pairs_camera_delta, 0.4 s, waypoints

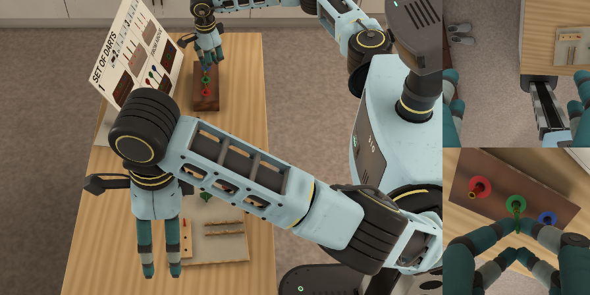R -34 -259 1600, 8 60 80, -49 -68 55, 1, tips 19 -7 131, 19 10 131, -19 6 131, -19 -6 131. L -83 116 769, 1 63 77, -3 -77 63, 112, tips 19 66 131, 19 -66 131, -19 -66 131, -19 66 131. Base. Camera 1194, -1 -63 -78

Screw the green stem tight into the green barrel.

R: position x=+0 y=+15 z=-11 rotation rx=+0.5 ry=+38.9 rz=+47.8 grip=-1 thumb thumb_x=+0 thumb_y=+5 thumb_z=-2 index index_x=+0 index_y=-7 index_z=-3 middle middle_x=+0 middle_y=-5 middle_z=-2 ring ring_x=+0 ring_y=+6 ring_z=-2 | L: position x=+0 y=+0 z=+0 rotation rx=+0.0 ry=-0.1 rz=+0.0 | base forward=+0 left=+0 turn_left=+0.0
